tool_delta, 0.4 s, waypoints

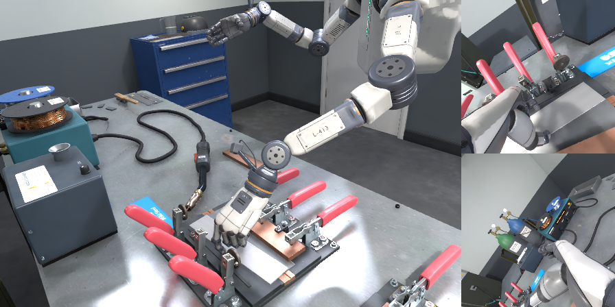R -32 148 1198, -17 11 -98, -96 20 19, 96, tips 15 -12 123, 21 106 124, 4 106 125, -13 107 122, -28 104 102. L -40 512 568, -8 99 12, 76 -2 64, 29, tips 17 -15 124, 15 -74 124, 7 -44 62, -10 -43 56, -22 -42 51. Camera 547, -4 46 89, 100 8 0

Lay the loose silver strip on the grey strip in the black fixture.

R500500500 L500501499502511499507t499506500i500494501m500501504r500501503l500502502
